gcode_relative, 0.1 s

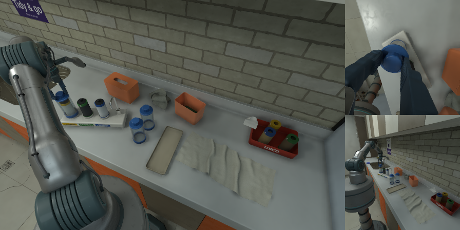R 374 632 208, 0 0 -100, 96 -28 0, 46. Base. Camera 49 -263 901, 56 34 -76, 53 -85 1

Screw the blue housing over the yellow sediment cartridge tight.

G91 G1 X0.0 Y0.0 Z0.0 A0.1 B0.2 C0.0 S55.5
